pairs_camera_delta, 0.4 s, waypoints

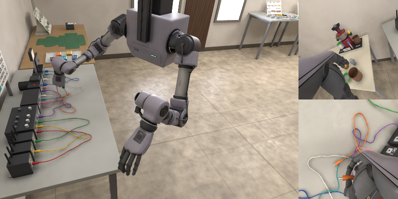R -620 -127 1474, -32 -4 95, -9 100 1, 0, tips 13 35 108, 22 55 109, 5 45 63, -12 43 56, -28 40 50. L -62 224 783, -6 82 57, 63 -41 66, 96, tips 15 12 123, 26 -106 124, 5 -106 125, -16 -106 122, -40 -102 103. Base. Camera 897, 6 -82 -57

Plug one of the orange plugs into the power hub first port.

R: position x=-3 y=+6 z=-27 rotation rx=-11.0 ry=+9.0 rz=+24.6 thumb thumb_x=+3 thumb_y=+8 thumb_z=-4 index index_x=-1 index_y=-8 index_z=-5 middle middle_x=+0 middle_y=+0 middle_z=+0 ring ring_x=+0 ring_y=+0 ring_z=+0 little little_x=+0 little_y=+0 little_z=+1 | L: position x=+0 y=+0 z=+0 thumb thumb_x=+0 thumb_y=+0 thumb_z=+0 index index_x=+0 index_y=+0 index_z=+0 middle middle_x=+0 middle_y=+0 middle_z=+0 little little_x=+0 little_y=+0 little_z=+0 | base forward=+0 left=+0 turn_left=+0.0
